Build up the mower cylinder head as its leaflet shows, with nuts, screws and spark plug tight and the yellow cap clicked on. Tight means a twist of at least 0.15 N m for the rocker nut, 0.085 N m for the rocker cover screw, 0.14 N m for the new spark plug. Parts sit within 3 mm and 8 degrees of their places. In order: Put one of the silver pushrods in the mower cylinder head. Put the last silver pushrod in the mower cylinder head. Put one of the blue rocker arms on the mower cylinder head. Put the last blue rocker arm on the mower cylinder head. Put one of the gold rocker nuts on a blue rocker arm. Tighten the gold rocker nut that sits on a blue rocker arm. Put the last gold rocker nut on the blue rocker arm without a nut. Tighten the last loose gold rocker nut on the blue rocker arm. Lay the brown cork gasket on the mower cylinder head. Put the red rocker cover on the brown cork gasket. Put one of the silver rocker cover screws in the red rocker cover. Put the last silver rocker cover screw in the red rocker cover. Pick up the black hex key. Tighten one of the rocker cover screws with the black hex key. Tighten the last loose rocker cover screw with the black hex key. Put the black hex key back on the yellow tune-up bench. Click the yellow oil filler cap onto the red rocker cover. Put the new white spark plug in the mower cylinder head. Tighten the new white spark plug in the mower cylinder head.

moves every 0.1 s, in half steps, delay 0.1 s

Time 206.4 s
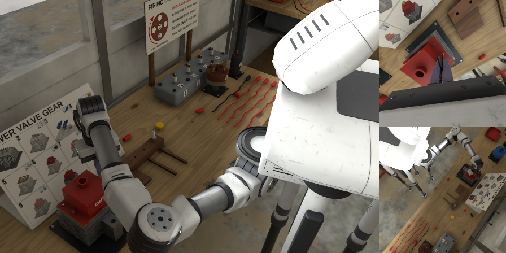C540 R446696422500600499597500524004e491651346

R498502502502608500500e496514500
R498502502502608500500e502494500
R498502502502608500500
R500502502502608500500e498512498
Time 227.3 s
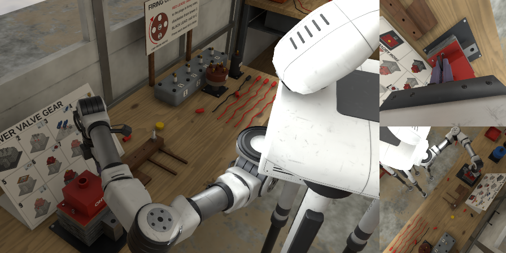C540 R446696423499600500538500408004e490653346

R500502500500608498500
R500502500500608500500
R500502500500608500500
R500502500500600500500
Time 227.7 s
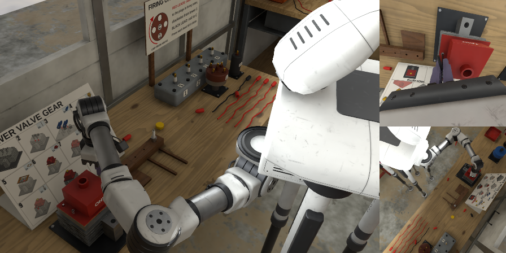C540 R446696423500600500459500409004e489656346

R500502500500562500500
R500502500500522500500
hold
hold
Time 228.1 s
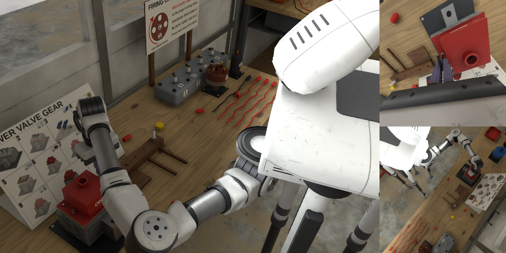C540 R446696423500600501428500430004e489658346

R498494500500494500500
R498486500500482500500
R500478500500444500500e510454503
R500478500498408500500e522420501
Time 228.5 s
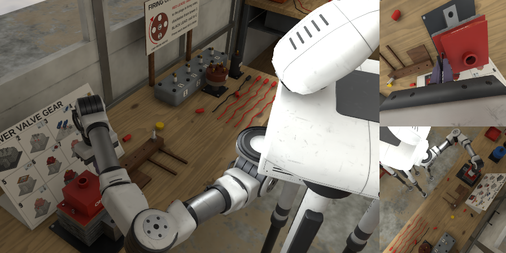C540 R446693423500600500451500413004e490654346

R500482498500390500500e524426503
R500484498500386500500e514464501
R500488500500388500500
R500492502500388500500
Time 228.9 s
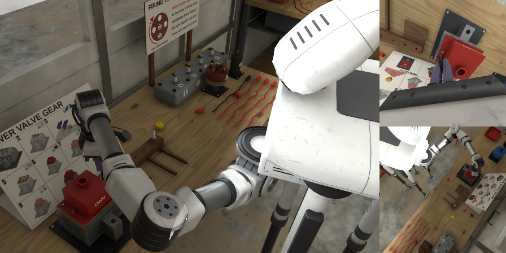C540 R446691423500600500523500403004e493642347

R502496502500388500500e512472503
R500498500500388500500e506488500
R500500500500386500500e500502498
R500500500500394500500
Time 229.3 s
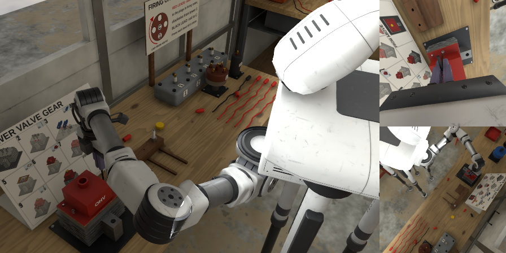C540 R446690423500600500588500453004e494639347

R500500500500434500500
hold
hold
R500500500500500500500
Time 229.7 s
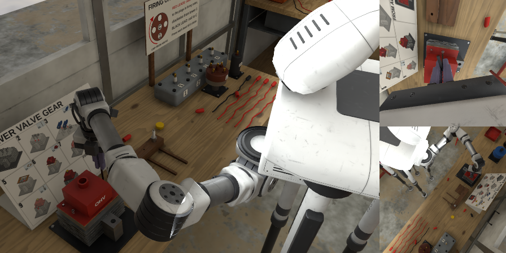C540 R446690423500600500598500480004e495637348

hold
R502502500
R500512500
R500522500
R500522500
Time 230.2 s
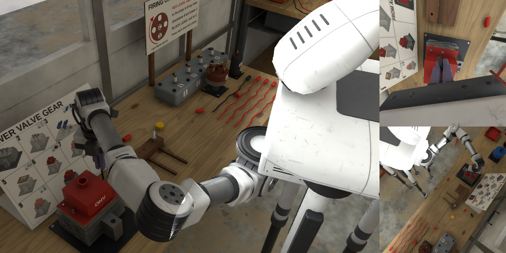C540 R446692423500600500598500481004e495638347

R500514498
R500508498
R500506500
hold
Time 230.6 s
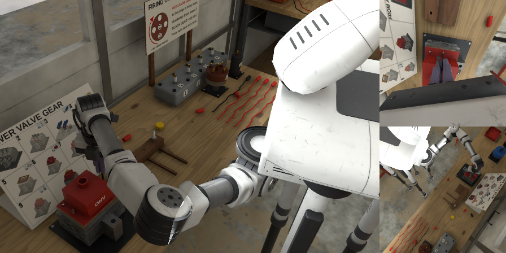C540 R446695422500600500598500480004e495639347

R500504500
R500506500
R500506500
R500504500
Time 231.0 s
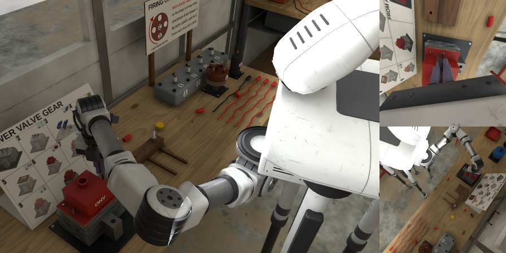C540 R446696423500600500598500480004e495640347

hold
hold
hold
R500500500500514500500
R500502500500528500500
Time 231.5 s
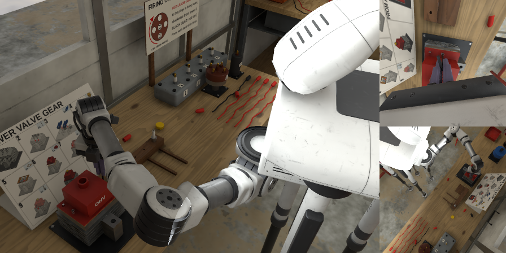C540 R446696422500600500597500476004e494640347

R500502500500534500500
R500502500500536500500
R500502500500536500500
R500502500500534500500
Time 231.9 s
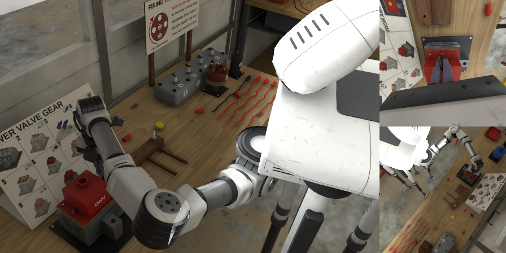C540 R446696422500600500589500455004e494643346

R500502500500526500500
R500502500500516500500
R500500500500492500500
hold
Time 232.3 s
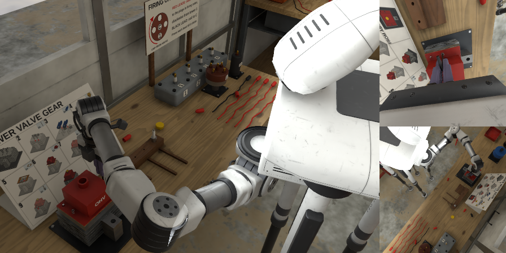C540 R446696422500600500582500443004e493644346

hold
hold
hold
R500500500500520500500
R500500500500536500500
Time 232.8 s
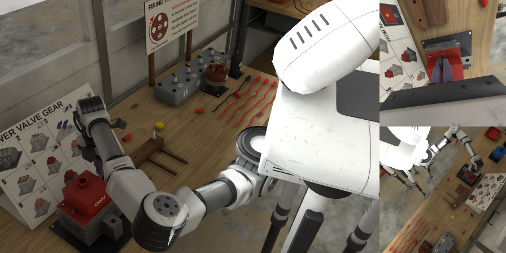C540 R446696422500600500584500445004e493644346

R500500500500526500500
R500500500500510500500
hold
hold
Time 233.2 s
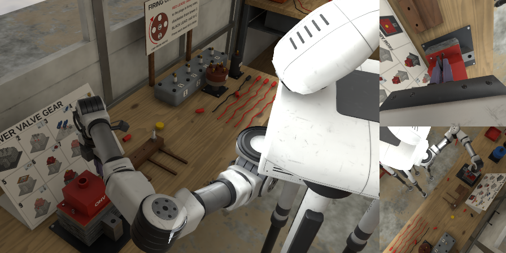C540 R446696422500600500575500433004e493645346

R500500500500494500500
R500496500500488500500
R500484500500490502500
R500468500500492502500
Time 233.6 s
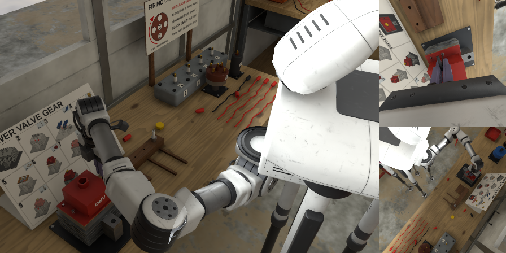C540 R446696422500600500578500437004e493644346

R498446496500482500500
R495430492500464498500
R491428487500440500500
R487436483500420500500e512472505
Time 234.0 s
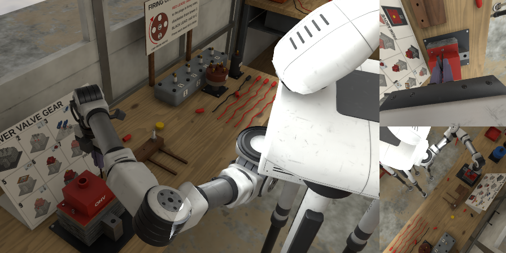C540 R445683421500600500589500454004e496636348

R483450479500410500500e510480503
R483464477500406500500e508488500
R484476475500402500500e508492499
R484484475500400500500e508490499
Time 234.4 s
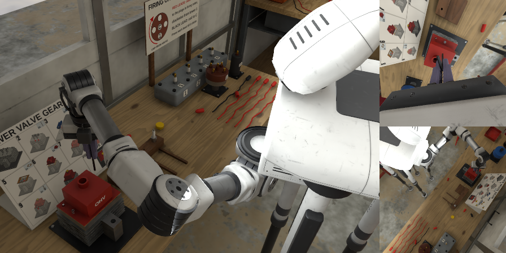C540 R442673417500600500598500521004e498633348

R482490475500398500500e504496498
R481494477500400500500e506492498
R483498477500400500500e502504496
R485498477498400502500e504500496
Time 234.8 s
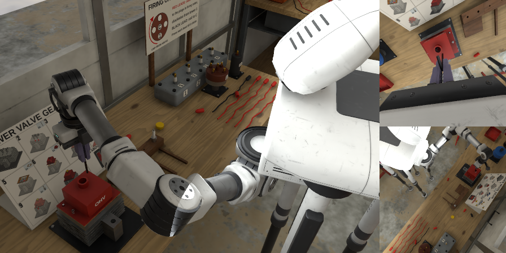C540 R438671412500600500557500582004e499632347

R485500477498398502500e502502496
R485500477500398500500e502500496
R485504477502400500500e508494497
R486506475500400500500e504504494
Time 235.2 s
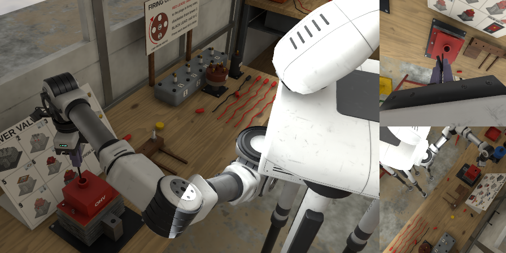C540 R435671407500600500484500599004e500632346

R486512475500400500500e502506494
R486518475500400500500e504502494
R486526475500402500500e501514490
R487538477500406500500e501516490
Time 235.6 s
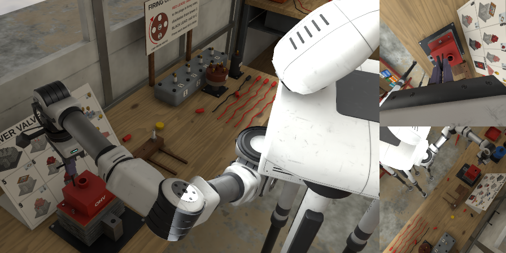C540 R432674401500600500421500561004e500634345

R487552481500418500500e505510490
R491558487500436500500e502508492
R494550494500464500500e500512492
R498538496500486500500
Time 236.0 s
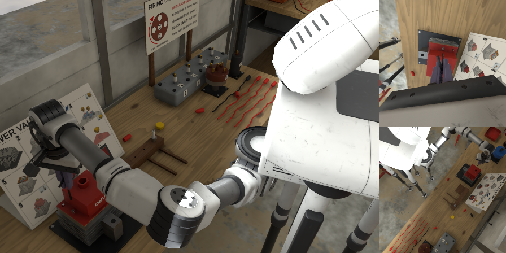C540 R429686398501600500401501511004e501636343

R500520498
hold
hold
R500510500
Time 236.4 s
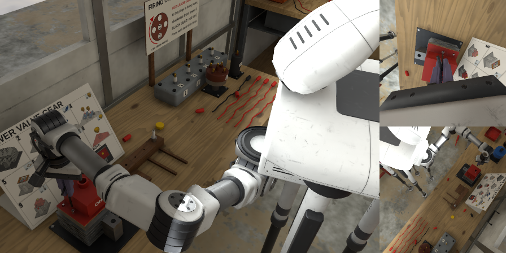C540 R429689398500600500400500508004e501637342

R498520502498498500500
R498520502
R500514502
R500508500
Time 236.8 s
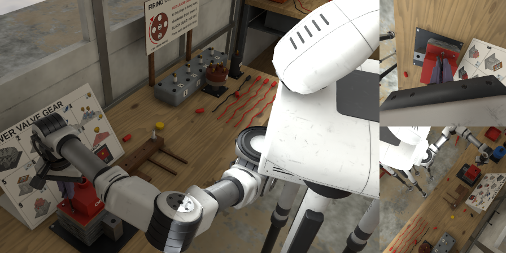C540 R429693398501600499400501507004e500638342

R500504500
R500504500
R500504500
R500504498
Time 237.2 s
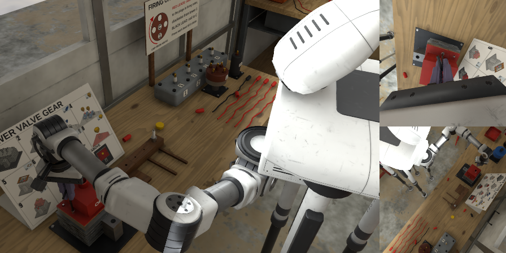C540 R429694398501600500400501507004e500639342

R500506498
hold
R500504500
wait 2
R500504500500524500500
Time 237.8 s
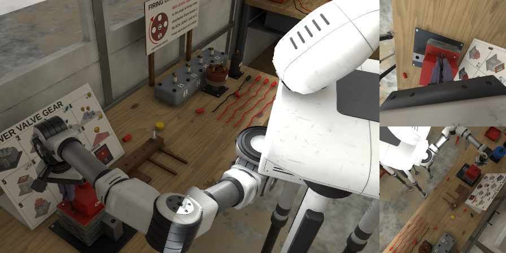C540 R429694398500600500400500507004e500639342

R500504500500552500500
R500504500500582500500
R500504500500606500500
R500504500500618498500
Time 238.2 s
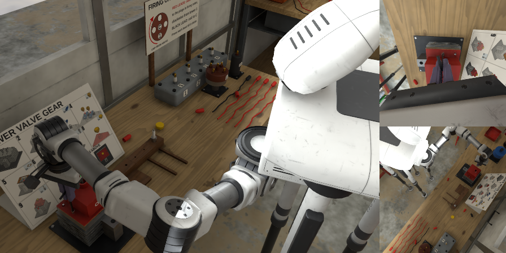C540 R429694398500600499414500550004e499643341

R500504500500620498500
R500504500500620498500
R502504500500620498500
R500504500500620498500e492534496
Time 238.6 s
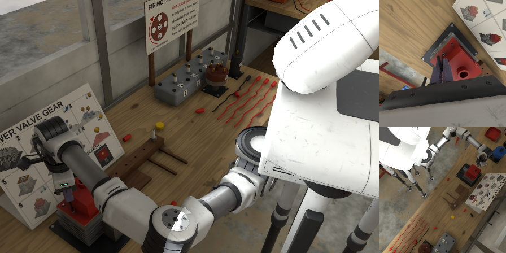C540 R429694398500600499484501599004e498648340

R500506500500620498500
R500506500500620498500e496512500
R500504500500620498500e502494500
R500504500500620498500
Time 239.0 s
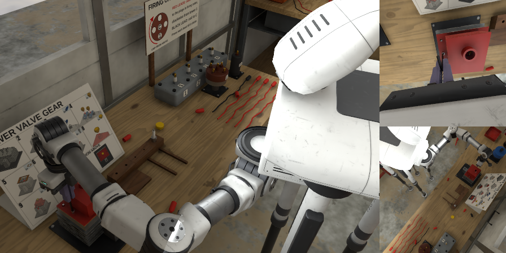C540 R429694397499600499567501574004e497651340

R500506500500620498500
R500504500500620498500e500500500
R500504500500620498500e504494498
R500504500500620498500
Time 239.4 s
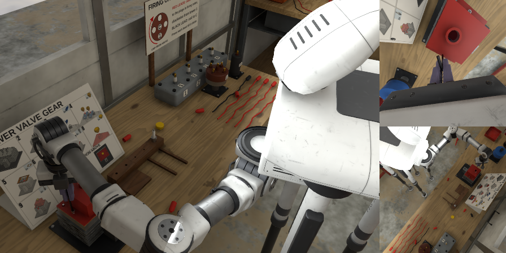C540 R429694397499600500600501495004e497652340

R500504500500620498500
R500506500500620498500e502492500
R500504500500620500500
R500504500500620502500
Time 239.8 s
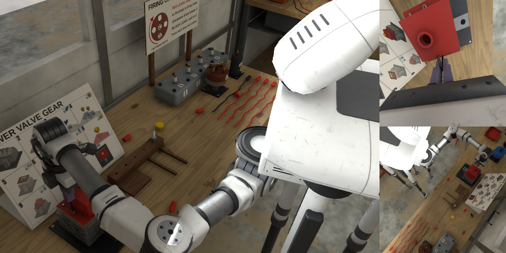C540 R429695397500600501559500419004e497652340

R500504500498618500500
R500504500498618500500
R500504498498612500500
R500504498500570498500
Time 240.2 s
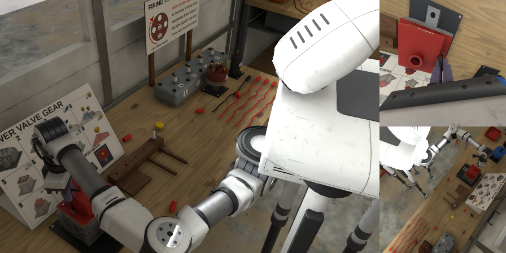C540 R429695398499600500475500403004e496656340

R500504498500524498500
R500504498498504500500
hold
R500502498
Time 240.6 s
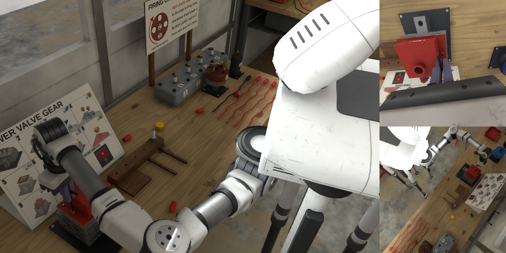C540 R429695398499600500455500411004e495657340

R500494498500494500500e502484502
R500486498500480500500e508464502
R500480498500442500500e512448505
R502480498500404500500e512454505
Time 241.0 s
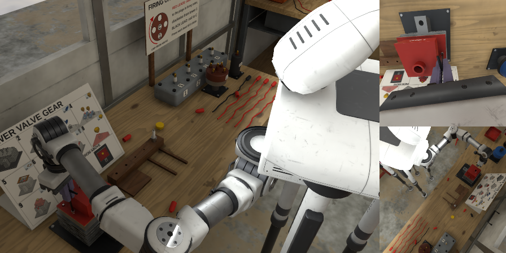C540 R429692397500600500474500403004e497650340

R502482500500388500500e510460507
R500484502500384500500e508466506
R500488502500384500500e504480504
R500494502502384500500e506484502
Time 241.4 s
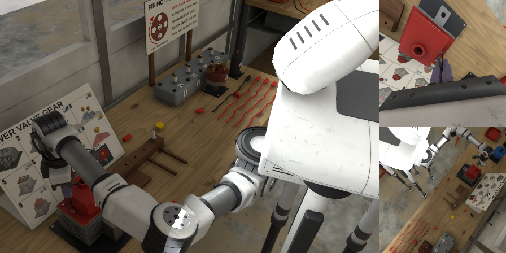C540 R429689397500600500547500412004e498643341

R500498500502384500500
R500498500500384500500
R500498500500384500500e508478504
R500500500500382500500e504492500
